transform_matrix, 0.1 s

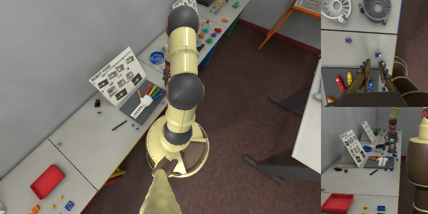R 353 -383 71, -1 1 -100, -99 -16 1, 25. Camera 13 139 974, 26 -31 -91, -77 -64 0
matrix: 0.157 -0.988 -0.010 0.353 -0.988 -0.157 0.011 -0.383 -0.012 0.009 -1.000 0.071; gripper: 0.025

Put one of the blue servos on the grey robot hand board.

matrix: 0.225 -0.974 0.000 0.340 -0.974 -0.225 -0.002 -0.399 0.002 0.001 -1.000 0.062; gripper: 0.033
